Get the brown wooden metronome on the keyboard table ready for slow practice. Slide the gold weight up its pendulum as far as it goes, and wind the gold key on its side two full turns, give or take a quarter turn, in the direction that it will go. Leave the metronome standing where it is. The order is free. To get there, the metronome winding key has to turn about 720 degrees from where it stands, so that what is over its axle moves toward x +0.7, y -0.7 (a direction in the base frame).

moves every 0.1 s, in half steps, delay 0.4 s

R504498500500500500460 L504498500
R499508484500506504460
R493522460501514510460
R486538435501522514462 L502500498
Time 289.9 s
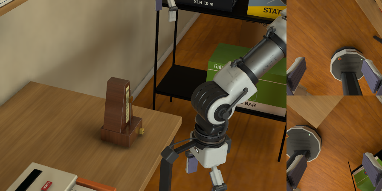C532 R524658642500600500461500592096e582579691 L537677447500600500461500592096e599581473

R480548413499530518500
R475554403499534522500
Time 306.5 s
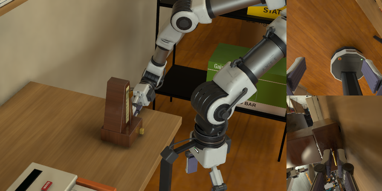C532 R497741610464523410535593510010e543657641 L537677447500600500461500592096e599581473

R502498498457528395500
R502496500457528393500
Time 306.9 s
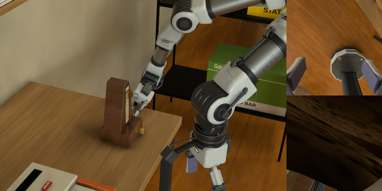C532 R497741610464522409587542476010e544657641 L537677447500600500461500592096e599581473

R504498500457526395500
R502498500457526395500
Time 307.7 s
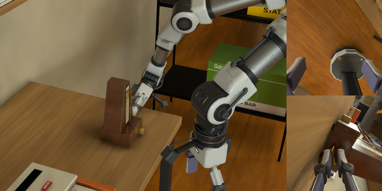C532 R497741610464522409525409468010e544657641 L537677447500600500461500592096e599581473

hold
hold
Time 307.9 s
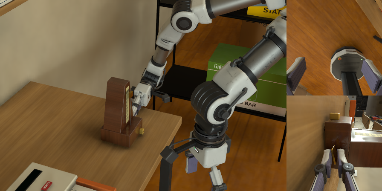C532 R497741610464523409491403479010e544657641 L537677447500600500461500592096e599581473

R509496517500500500507
R516496533503498508500
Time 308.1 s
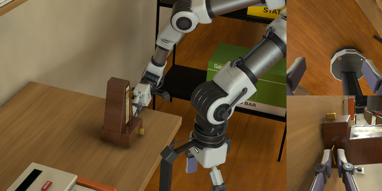C532 R497741610464523410485403481010e543657641 L537677447500600500461500592096e599581473

R516498529517490543500
R509498511533480580500
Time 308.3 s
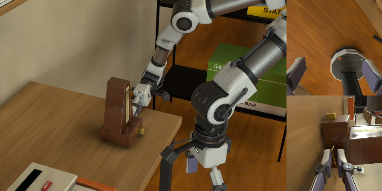C532 R497741610464522409485403482010e544657641 L537677447500600500461500592096e599581473

R504498500543474601500
R502496498545474607500
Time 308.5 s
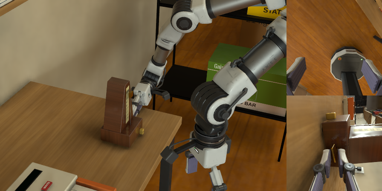C532 R498741613464522409487403481017e544657643 L537677447500600500461500592096e599581473

R502496498545474607500
R502496500543474607500
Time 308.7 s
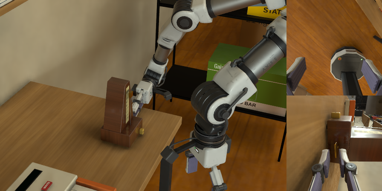C532 R499741615464522409514405471017e544657644 L537677447500600500461500592096e599581473

R504498500543472605500
R504498500545472607500
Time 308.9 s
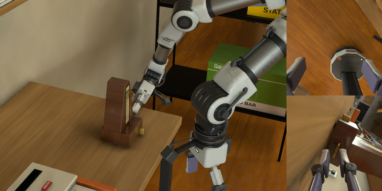C532 R499741615464523409541417463017e544657644 L537677447500600500461500592096e599581473

R502496498545474607500
R502496498543474607500
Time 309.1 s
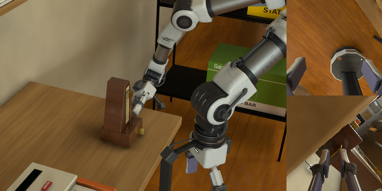C532 R499741615464523410577453457017e544657644 L537677447500600500461500592096e599581473

R502498498543472607500
R504498500545472607500
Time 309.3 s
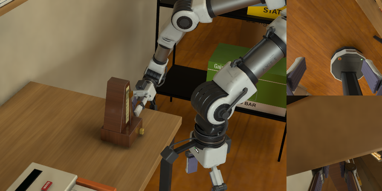C532 R499741615464523410592492461017e544657644 L537677447500600500461500592096e599581473

R504496500545474605500
R502496500543474605500
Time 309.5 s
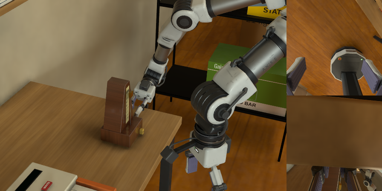C532 R499741615464522410590532471017e544657644 L537677447500600500461500592096e599581473

R502496498543474607500
R502498496543474601500
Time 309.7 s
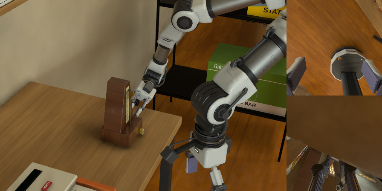C532 R499741615464523409574567487017e544657644 L537677447500600500461500592096e599581473

R499498488529484566500
R495496478
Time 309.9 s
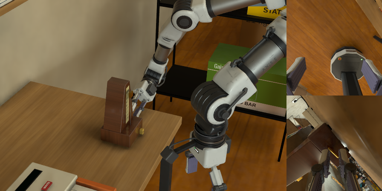C532 R499741615464523410553585500017e544657644 L537677447500600500461500592096e599581473

R492496474
R493496478
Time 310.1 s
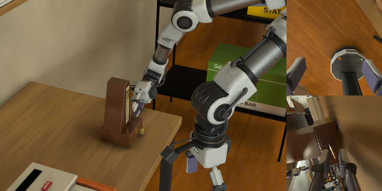C532 R499741615464522410517597517017e544657644 L537677447500600500461500592096e599581473

hold
hold
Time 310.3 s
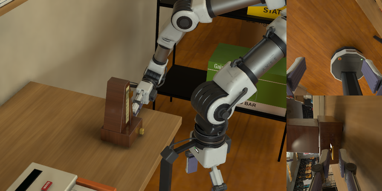C532 R498741613464522410496597525017e544657642 L537677447500600500461500592096e599581473

hold
hold
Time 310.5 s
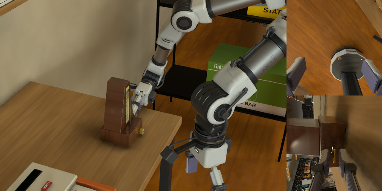C532 R497741610464523410497597525017e544657641 L537677447500600500461500592096e599581473

hold
R502498498483510459493
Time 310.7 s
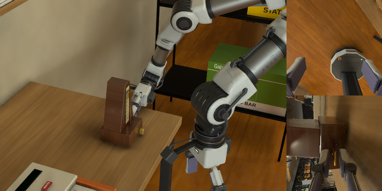C532 R497741610464523410497597525017e543657641 L537677447500600500461500592096e599581473

R502498498466520418500
R504498498457526395500
R504496500455526393500
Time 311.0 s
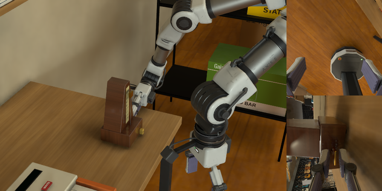C532 R497741610464523410497597525017e543657641 L537677447500600500461500592096e599581473

R502496500455528393500
R502496500455528393500
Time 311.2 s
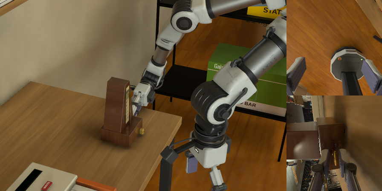C532 R497741610464523410515597518017e544657641 L537677447500600500461500592096e599581473

R502496498455528393500
R504496498455526393500
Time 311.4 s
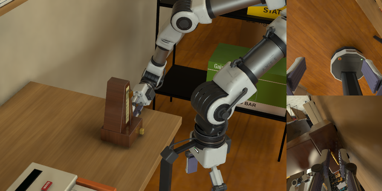C532 R497741610464523410551586502018e543657641 L537677447500600500461500592096e599581473

R502496498457526393500
R502496498457526395497
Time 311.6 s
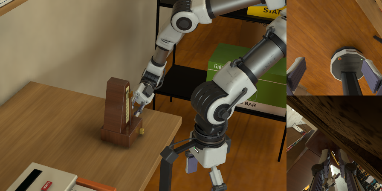C532 R497741610464523410578560484012e544657641 L537677447500600500461500592096e599581473

R502496498455528393500
R504498500455528395503
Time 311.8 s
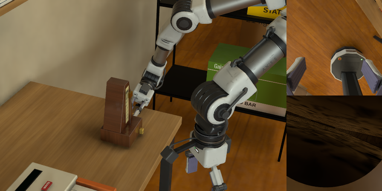C532 R497741610464522410592524469011e544657641 L537677447500600500461500592096e599581473

R504498500457528393500
R504498500457526393500
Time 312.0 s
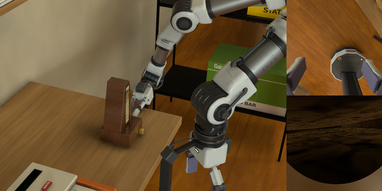C532 R497741610464523409587474459006e543657641 L537677447500600500461500592096e599581473

R504496498457526395500
R502496498459524401500
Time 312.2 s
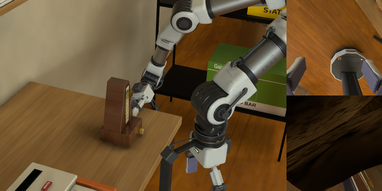C532 R497741610464522409573446458006e544657641 L537677447500600500461500592096e599581473

R502496498473516434500
R502496498488508473500
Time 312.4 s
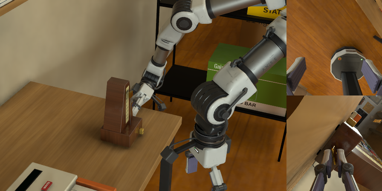C532 R497741610464523410543418462009e544657641 L537677447500600500461500592096e599581473

hold
hold
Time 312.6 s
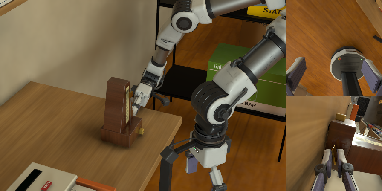C532 R497741610464523409498403477009e543657641 L537677447500600500461500592096e599581473

hold
R509496517500500502508
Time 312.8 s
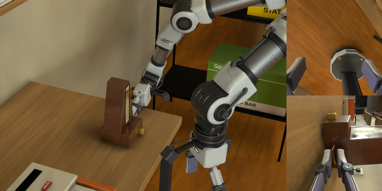C532 R497741610464523409486403481009e544657641 L537677447500600500461500592096e599581473

R516496533503498508500
R516498531517490541500
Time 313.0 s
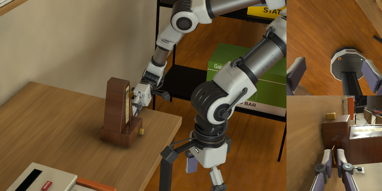C532 R497741610464523410485403482009e543657641 L537677447500600500461500592096e599581473

R509498513533480580500
R504498500543474601500
R502498498545474605500
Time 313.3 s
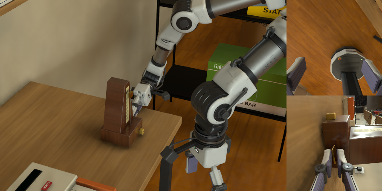C532 R497741611464522410485403482010e544657641 L537677447500600500461500592096e599581473

R502498498545474607500
R502496500543474607500
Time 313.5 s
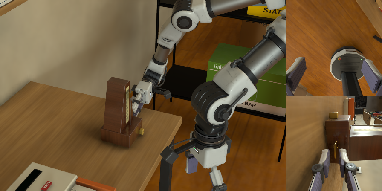C532 R499741615464522410496403478017e544657644 L537677447500600500461500592096e599581473

R504496500543472605500
R504498500545472607500
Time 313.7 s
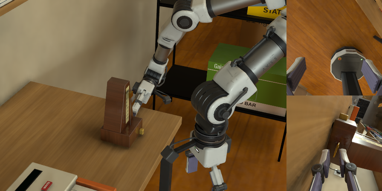C532 R499741615464523410532412465017e544657644 L537677447500600500461500592096e599581473

R502498498545474607500
R502496498543474607500
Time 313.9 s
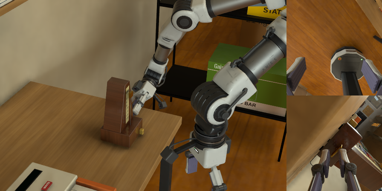C532 R499741615464523410565436458017e544657644 L537677447500600500461500592096e599581473

R502496498543472605500
R504496500545472607500
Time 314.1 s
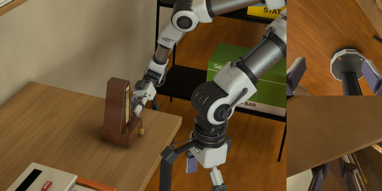C532 R499741615464522410586471458017e544657644 L537677447500600500461500592096e599581473

R504498500545474605500
R504498500545474607500
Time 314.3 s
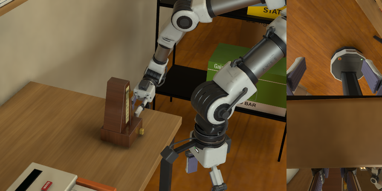C532 R499741615464523410593511465017e544657644 L537677447500600500461500592096e599581473

R502496498543474607500
R502496496541474599500
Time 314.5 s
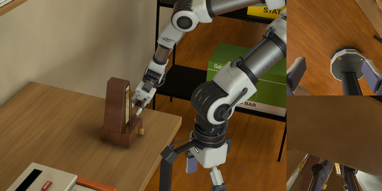C532 R499741615464522409584549479017e544657644 L537677447500600500461500592096e599581473

R497498488526484564500
R493498478512494525500
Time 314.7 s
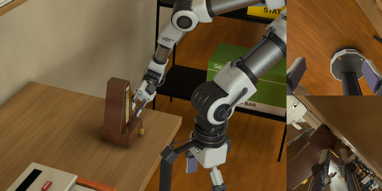C532 R499741615464523410562579495017e544657644 L537677447500600500461500592096e599581473

R492496474
R495496478
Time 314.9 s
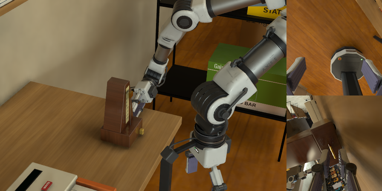C532 R499741615464522410528595512017e544657644 L537677447500600500461500592096e599581473

R499496486500500500500
hold
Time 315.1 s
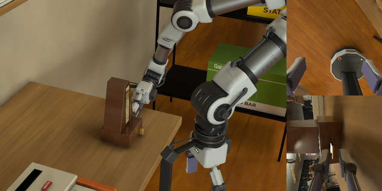C532 R498741614464522409501597524017e544657643 L537677447500600500461500592096e599581473

R502496500
hold
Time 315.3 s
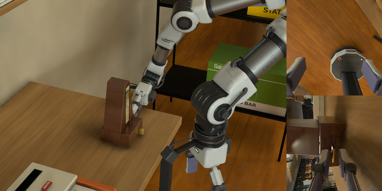C532 R497741611464523410498597525017e544657642 L537677447500600500461500592096e599581473

R502498500
hold
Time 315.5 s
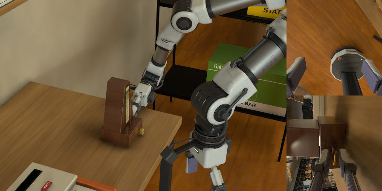C532 R497741610464523410499597525017e543657641 L537677447500600500461500592096e599581473

R504498498491506479493
R504496500474516440500
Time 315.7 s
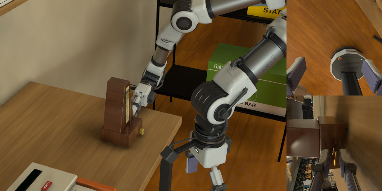C532 R497741610464523410498597525017e543657641 L537677447500600500461500592096e599581473

R502496500462522406500
R502496500457526397500
R502496498455526393497
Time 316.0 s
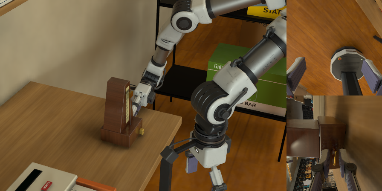C532 R497741610464523410498597525017e543657641 L537677447500600500461500592096e599581473

R502496498455526395500
R502496498457526395503
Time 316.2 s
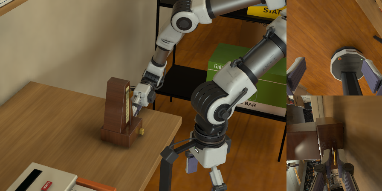C532 R497741610464522410518597517010e544657641 L537677447500600500461500592096e599581473

R502498498457528393500
R502498498455528393500
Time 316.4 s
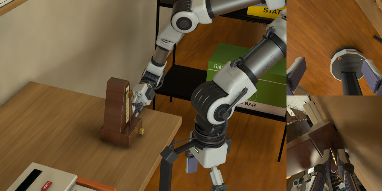C532 R497741610464523410552585501011e543657641 L537677447500600500461500592096e599581473

R502498500455526393500
R504498500457526395500
